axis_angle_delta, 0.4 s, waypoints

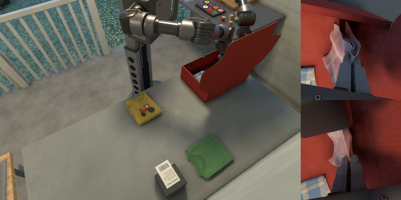R 611 46 924, 45 10 -89, 83 -40 38, 3. L 645 115 923, 28 -27 -92, 84 -41 37, 3. Base. Camera 654 -913 1777, -35 46 -82, 84 55 -5

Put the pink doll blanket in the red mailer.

right position: 0.0 0.0 -1.0; rotation: -0.44 -0.90 0.00 0.3; gripper: 0.5
left position: 0.0 0.0 -1.1; rotation: 0.19 -0.69 0.70 0.7; gripper: 0.1
base: 0.0 0.0 0.0
